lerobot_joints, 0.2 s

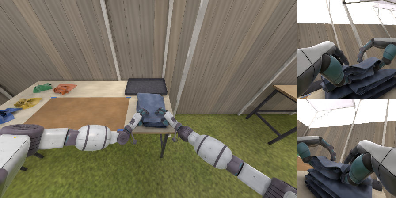R joints 24 43 -48 96 32 21 21, 639 -78 894, 55 68 -48, 48 21 85, 33, tips 21 31 153, 29 84 154, 6 84 154. L joints 63 44 -107 100 99 52 -26, 634 17 895, 63 -61 -48, -50 16 -85, 33, tips 21 -31 154, 30 -84 154, 6 -85 154. Torso joints 563. Base. Head 0 42. Camera 119 0 1550, 74 0 -67, 0 -100 0
{"right_j1.pos": 24.0, "right_j2.pos": 42.9, "right_j3.pos": -48.4, "right_j4.pos": 96.0, "right_j5.pos": 32.3, "right_j6.pos": 20.9, "right_j7.pos": 20.7, "right_grip.pos": 27, "right_thumb_x.pos": 21.5, "right_thumb_y.pos": 31.2, "right_thumb_z.pos": 153.5, "right_index_x.pos": 29.4, "right_index_y.pos": 84.2, "right_index_z.pos": 154.2, "right_middle_x.pos": 5.8, "right_middle_y.pos": 84.4, "right_middle_z.pos": 154.2, "left_j1.pos": 63.5, "left_j2.pos": 43.8, "left_j3.pos": -107.2, "left_j4.pos": 99.6, "left_j5.pos": 99.3, "left_j6.pos": 52.3, "left_j7.pos": -25.8, "left_grip.pos": 28, "left_thumb_x.pos": 21.1, "left_thumb_y.pos": -31.2, "left_thumb_z.pos": 153.8, "left_index_x.pos": 29.9, "left_index_y.pos": -84.5, "left_index_z.pos": 154.1, "left_middle_x.pos": 5.8, "left_middle_y.pos": -84.6, "left_middle_z.pos": 154.1, "t1.pos": 563.1, "forward.pos": 0.0, "left.pos": 0.0, "turn_left.pos": 0.0, "pan.pos": -0.1, "tilt.pos": 42.0}

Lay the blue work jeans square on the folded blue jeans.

{"right_j1.pos": 24.0, "right_j2.pos": 42.9, "right_j3.pos": -48.4, "right_j4.pos": 96.0, "right_j5.pos": 32.3, "right_j6.pos": 20.9, "right_j7.pos": 20.7, "right_grip.pos": 27, "right_thumb_x.pos": 21.4, "right_thumb_y.pos": 32.2, "right_thumb_z.pos": 153.6, "right_index_x.pos": 29.5, "right_index_y.pos": 84.1, "right_index_z.pos": 154.3, "right_middle_x.pos": 5.8, "right_middle_y.pos": 84.7, "right_middle_z.pos": 154.3, "left_j1.pos": 63.5, "left_j2.pos": 43.8, "left_j3.pos": -107.2, "left_j4.pos": 99.6, "left_j5.pos": 99.4, "left_j6.pos": 52.3, "left_j7.pos": -25.9, "left_grip.pos": 26, "left_thumb_x.pos": 21.3, "left_thumb_y.pos": -32.6, "left_thumb_z.pos": 153.6, "left_index_x.pos": 30.0, "left_index_y.pos": -84.2, "left_index_z.pos": 154.1, "left_middle_x.pos": 5.7, "left_middle_y.pos": -85.1, "left_middle_z.pos": 153.9, "t1.pos": 563.1, "forward.pos": -0.1, "left.pos": 0.0, "turn_left.pos": 0.0, "pan.pos": -0.1, "tilt.pos": 41.9}
